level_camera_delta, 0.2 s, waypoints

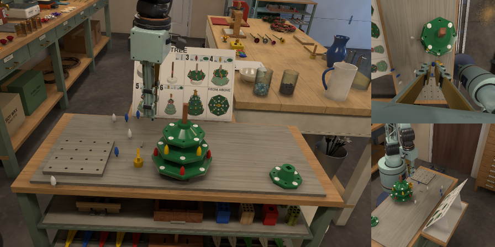R -78 407 736, -3 100 2, -15 2 -99, 13. Camera 613, 3 52 85, 100 -6 0

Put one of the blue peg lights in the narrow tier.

R535502481498485497496
